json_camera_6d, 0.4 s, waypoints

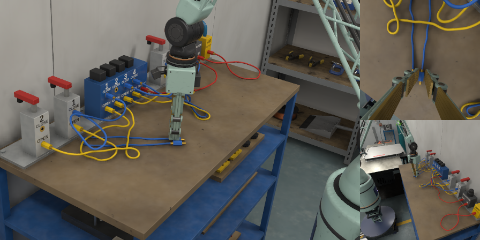R -17 40 1557, -9 87 48, -2 -49 87, 30. Base. Camera 823, 9 -87 -48
{"arm": {"position": [-0.017, 0.040, 1.557], "rotation": [-0.996, -0.066, -0.063, -0.023, -0.487, 0.873], "gripper": 0.030}, "base": [0.000, 0.000, 0.000]}

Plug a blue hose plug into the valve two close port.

{"arm": {"position": [-0.017, 0.046, 1.561], "rotation": [-0.996, -0.065, -0.064, -0.024, -0.488, 0.873], "gripper": 0.023}, "base": [0.000, 0.000, 0.000]}
